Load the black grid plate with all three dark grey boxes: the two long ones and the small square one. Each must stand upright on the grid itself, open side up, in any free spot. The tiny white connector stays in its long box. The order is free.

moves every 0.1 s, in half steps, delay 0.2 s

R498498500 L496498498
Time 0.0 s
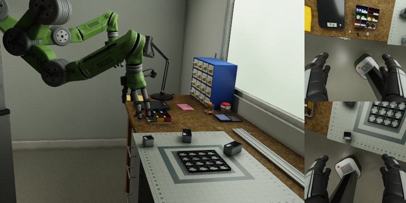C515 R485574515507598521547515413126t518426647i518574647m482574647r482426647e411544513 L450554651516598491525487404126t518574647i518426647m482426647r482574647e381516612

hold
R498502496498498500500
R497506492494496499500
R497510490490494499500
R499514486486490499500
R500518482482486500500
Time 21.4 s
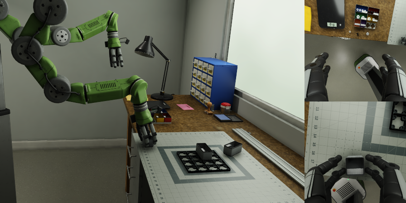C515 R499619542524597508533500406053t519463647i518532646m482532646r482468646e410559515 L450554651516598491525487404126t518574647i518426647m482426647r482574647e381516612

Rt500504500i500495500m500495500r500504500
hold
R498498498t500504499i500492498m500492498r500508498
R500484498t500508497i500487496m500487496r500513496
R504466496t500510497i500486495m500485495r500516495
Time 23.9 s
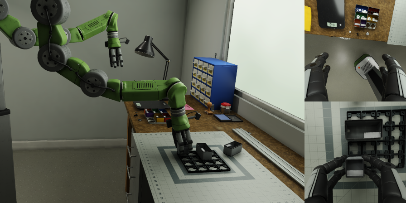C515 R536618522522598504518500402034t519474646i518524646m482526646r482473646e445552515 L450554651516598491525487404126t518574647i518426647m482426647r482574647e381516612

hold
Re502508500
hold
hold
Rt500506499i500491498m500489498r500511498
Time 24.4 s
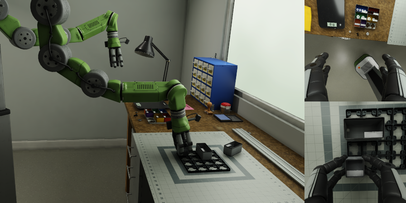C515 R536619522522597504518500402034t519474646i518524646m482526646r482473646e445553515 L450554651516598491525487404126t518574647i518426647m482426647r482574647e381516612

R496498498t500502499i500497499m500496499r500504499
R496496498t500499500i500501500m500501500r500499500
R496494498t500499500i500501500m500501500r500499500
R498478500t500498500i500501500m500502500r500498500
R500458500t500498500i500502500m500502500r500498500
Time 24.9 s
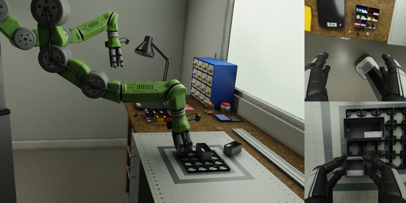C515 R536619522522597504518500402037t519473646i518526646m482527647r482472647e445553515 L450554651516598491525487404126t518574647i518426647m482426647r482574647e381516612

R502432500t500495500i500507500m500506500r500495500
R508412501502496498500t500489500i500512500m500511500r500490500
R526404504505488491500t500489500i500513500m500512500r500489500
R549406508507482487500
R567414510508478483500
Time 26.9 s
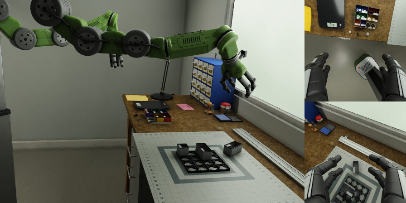C515 R589554531545579541567501425066t519459646i518541646m482542647r482459647e484512509 L450554651516598491525487404126t518574647i518426647m482426647r482574647e381516612

L496500498500500500500
R496504498 L496504498
R496514500 L496514498
R496526500e502532500 L496526500e502522502
R494536501e502548500 L496536500e504536502
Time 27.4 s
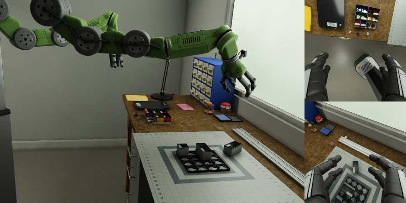C515 R589555531545579541567501425066t519459646i518541646m482542647r482459647e483513509 L450555651516598491525487404126t518574647i518426647m482426647r482574647e381517612

R494546499e502552500 L498546498e504546502
R498550500e502546500 L498552498e502550500
R496552498e502546500 L496552498e502550500
R496544498e502544500 L496546498e502546502
R496538498e502542500 L496540500e504542502
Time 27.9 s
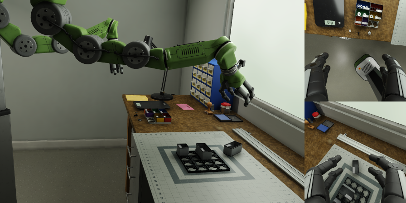C515 R589569531545579541567501425066t519459646i518541646m482542647r482459647e484526509 L450568651515598491525487404126t518574647i518426647m482426647r482574647e381529612

R496542500e502542502 L496544498e502544502
R496544500e502542502 L496546498e502544502
R496540500e502540500 L496542498e502542502
R496540498e502540500 L496540500e504542502
R496540498e502542500 L496540500e504542502
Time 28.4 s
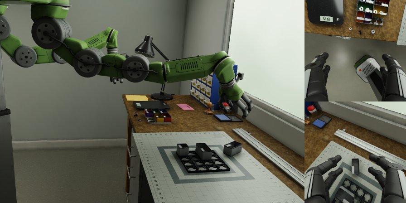C515 R589580531545579541566501425066t519459646i518541646m482542647r482459647e484538509 L450580651515598491525487404126t518574647i518426647m482426647r482574647e381541612

R494544499e500544500 L496546498e502544502
R496540500e502540502 L498542498e502542502
R496540500e502540502 L498542498e504542502
R496540500e502540500 L498540498e502542502
R496540500e502540500 L496542498e502542502
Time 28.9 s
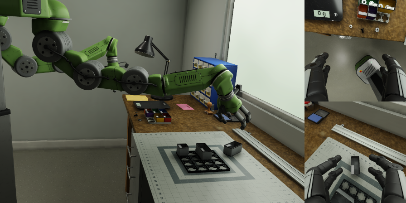C515 R589590531545579541566501425066t519459646i518541646m482542647r482459647e484549509 L450590651516598491525487404126t518574647i518426647m482426647r482574647e381552612

R496540500e502540500 L496542498e502542502
R496540498e502540500 L496542500e502542502
R496534498e502538500 L496536500e502538502
R496524498e502532500 L496526498e504530502
R496512500e502518500 L496512498e504518502
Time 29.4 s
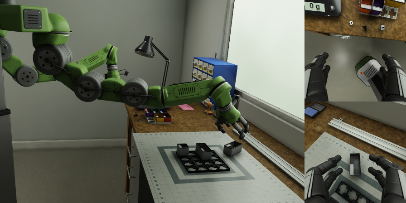C515 R589602531545579541566501425066t519459646i518541646m482542647r482459647e484561509 L450602651516598491525487404126t518574647i518426647m482426647r482574647e381564612

Le506508501
hold
hold
L498500498
hold
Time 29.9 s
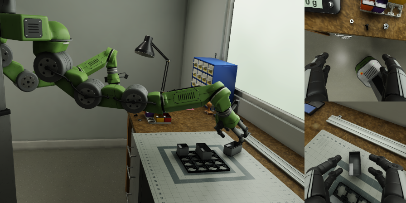C515 R589604531545579541566501425066t519459646i518541646m482542647r482459647e484564509 L450604651516598491525487404126t518574647i518426647m482426647r482574647e381566612

R498504500t500504500i500496500m500496500r500504500
R500516504500500498500i500494500m500494500r500506500
R503534508t500501500i500499500m500499500r500501500
R503552510t500501500i500498500m500498500r500502500
R503554510502500498500
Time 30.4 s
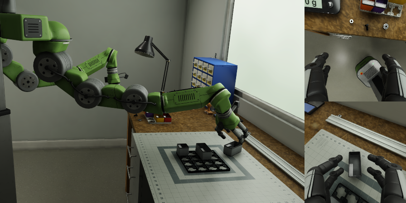C515 R590610532546579541567500425060t519462646i518538646m482538647r482462647e484564510 L450604651516598491525487404126t518574647i518426647m482426647r482574647e381566612

R501546506i500499500m500499500r500501500
R498528500500500498500
hold
R494502501
hold
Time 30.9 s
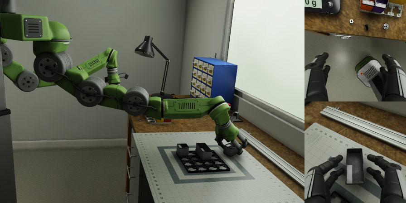C515 R591618533546579541567500425058t519463646i518537646m482537647r482463647e484566510 L450604651516598491525487404126t518574647i518426647m482426647r482574647e381566612

R496498500
hold
hold
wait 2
R494496499
hold
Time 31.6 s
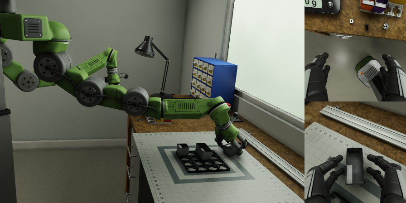C515 R591619533546578541567500425058t519463646i518537646m482537647r482463647e484566510 L450604651516598491525487404126t518574647i518426647m482426647r482574647e381566612

R494496501
hold
hold
R496500498t500502500i500498500m500498500r500502500
R496502498t500507500i500492500m500492500r500508500
Rt500512500i500488500m500488500r500512500
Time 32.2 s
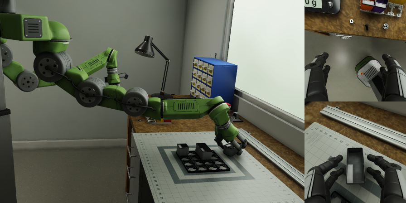C515 R591619533546578541567500425058t519463646i518537646m482537647r482463647e484567510 L450604651516598491525487404126t518574647i518426647m482426647r482574647e381566612

Rt500511500i500488500m500488500r500512500
Rt500502500i500497499m500496499r500504499
R496494500t500504499i500492498m500492498r500508498
R494478499t500508497i500487496m500487496r500513496
R492458497t500509498
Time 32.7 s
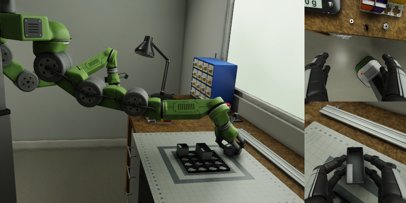C515 R591619533546578541567500425039t519472647i518528646m482527647r482473647e484567510 L450604651516598491525487404126t518574647i518426647m482426647r482574647e381566612

R483434486500506500500
R468420475500514502500
R445434453500520502500
R426460435500524500500
R415486424500528500500
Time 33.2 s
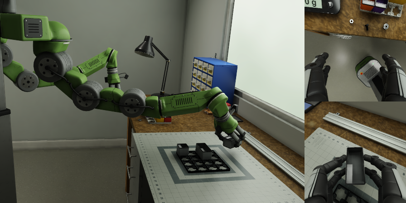C515 R587605530549579538562500421037t519473646i518526646m482526646r482473646e478571509 L450604651515598491525487404126t518574647i518426647m482426647r482574647e381566612

R411494424500528502500
R413500424500528502500
R412500422500528502500
R412500422500528502500
R415504424500526502500
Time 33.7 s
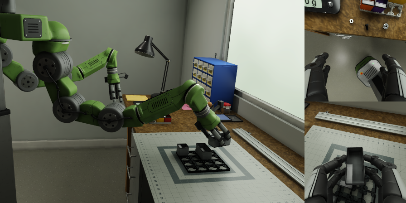C515 R565602510557578525541500409037t519474646i518526646m482526646r482473646e458586505 L450604651515598491525487404126t518574647i518426647m482426647r482574647e381566612

R423522431500524502500e439540492 Le502498500
R436540442500522502500
R458550462500514502500
R480544484
R493528495498502500500
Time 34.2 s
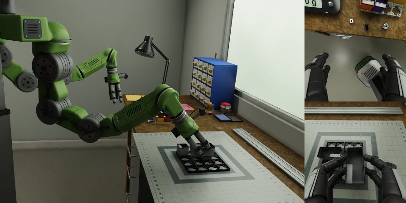C515 R547608493561578513520500402037t519474646i518526646m482526646r482473646e442595503 L450604651515598491525487404126t518574647i518426647m482426647r482574647e381566612

hold
hold
hold
R496510500502500500500
R496522502502498500500
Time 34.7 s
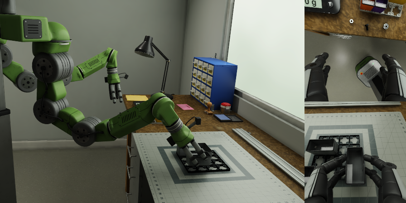C515 R546613492561579511519500402037t519474646i518526646m482526646r482473646e441597504 L450604651516598491525487404126t518574647i518426647m482426647r482574647e381566612

R496524502
R498516500
R498508500
R498504500
R496502500
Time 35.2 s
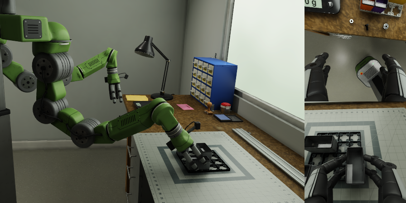C515 R546618492561579512520500402037t519474646i518526646m482526646r482473646e439599504 L450604651516598491525487404126t518574647i518426647m482426647r482574647e381566612

hold
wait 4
R500500500
hold
hold
hold
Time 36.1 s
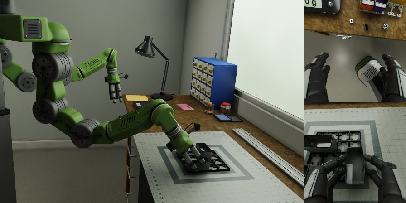C515 R546618492561578512520500402037t519474646i518526646m482526646r482473646e439599504 L450604651516598491525487404126t518574647i518426647m482426647r482574647e381566612

Rt500504499i500494499m500494499r500506499
R498498498t500499500i500499500m500499500r500501500
R498496498i500501500m500501500r500499500
R498492500t500499500i500502500m500502500r500499500
R498478500t500498500i500502500m500502500r500498500
R498458500t500497500i500503500m500503500r500497500
R494428499t500492500i500508500m500508500r500492500
R490408501t500492500i500508500m500508500r500492500
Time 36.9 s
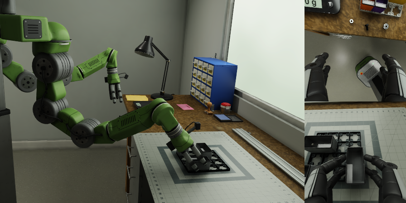C515 R546616492561579512520500402042t519471646i518529646m482529647r482471647e440597504 L450604651516598491525487404126t518574647i518426647m482426647r482574647e381566612

R478398502
R466402503
R464424503
R472450503
R484474501
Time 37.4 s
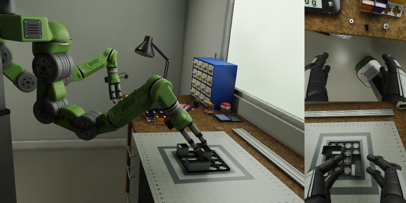C515 R541593493561578512519500402058t519462646i518537646m482537647r482463647e442588503 L450604651515598491525487404126t518574647i518426647m482426647r482574647e381566612

hold
hold
hold
hold
hold
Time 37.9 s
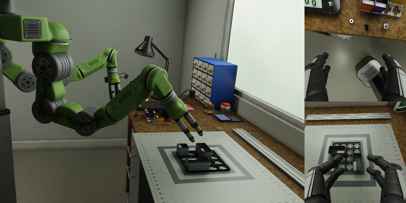C515 R539588493561579512520500402059t519462646i518537646m482537647r482463647e442586503 L450604651516598491525487404126t518574647i518426647m482426647r482574647e381566612

hold
hold
hold
hold
hold
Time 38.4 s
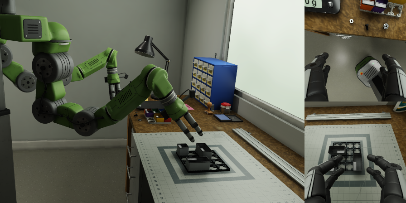C515 R539588493561579512520500402059t519462646i518537646m482537647r482463647e442586503 L450604651516598491525487404126t518574647i518426647m482426647r482574647e381566612

hold
hold
hold
hold
hold
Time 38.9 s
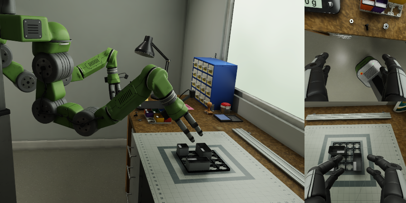C515 R539588493561579512520500402059t519462646i518537646m482537647r482463647e442586503 L450604651516598491525487404126t518574647i518426647m482426647r482574647e381566612

done
